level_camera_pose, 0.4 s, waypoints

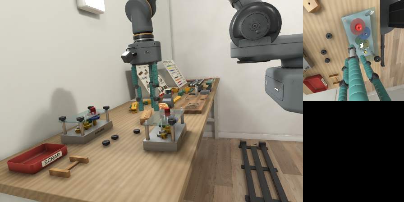R -16 138 641, 1 100 0, 99 -1 16, 44. Base. Camera 1062, -2 19 98, 100 8 0
R496535410501600500599499516044 B500500500

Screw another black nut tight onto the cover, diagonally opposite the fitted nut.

R483543429501600500568500574044
